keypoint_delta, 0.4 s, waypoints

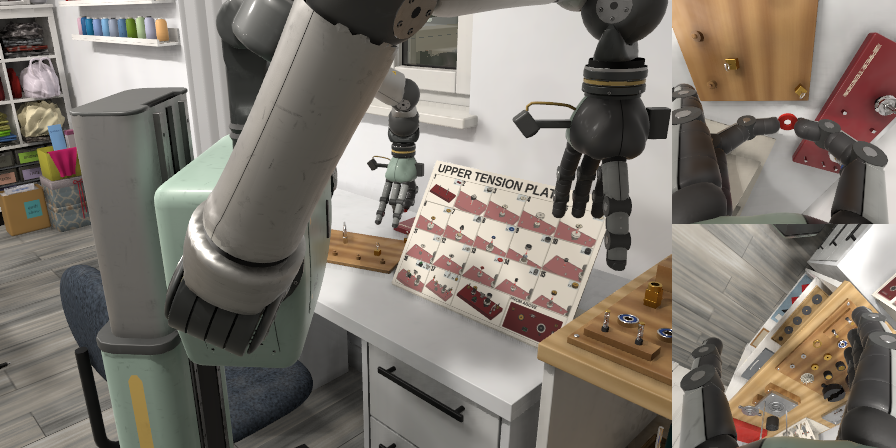R 280 253 629, 0 100 0, 11 0 99, 126, tips 0 -75 145, 23 74 147, 0 74 147, -23 74 147. L 151 523 1451, -1 100 -1, 54 1 84, 13, tips 0 19 129, 23 -89 140, 0 -11 130, -23 -88 141. Base. Camera 629, -1 35 94, 100 4 0

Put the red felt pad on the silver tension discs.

R500500500 L584512623492499493512499511t500498499i500498499m500505498r500500500
